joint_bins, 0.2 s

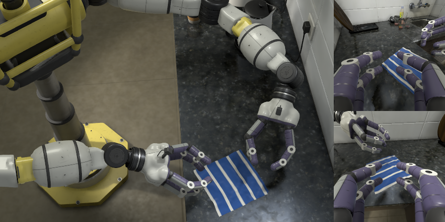R joints 94 13 -106 85 -136 21 -32, 895 222 963, 55 71 -45, 79 -62 -1, 48, tips 30 -37 235, 29 37 235, -29 37 234, -29 -37 235. L joints 76 48 -73 57 136 -56 19, 1005 429 966, 46 -76 -45, -86 -52 -1, 48, tips 29 37 235, 29 -37 235, -29 -37 235, -29 37 234. Torso joints 589. Camera 1476 -252 2420, -50 30 -81, 60 80 -7

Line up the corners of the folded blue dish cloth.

132 125 126 118 139 131 125 61 128 128 128 128 128 128 128 128 128 128 128 128 130 134 129 135 125 121 130 61 128 128 128 128 128 128 128 128 128 128 128 128 128
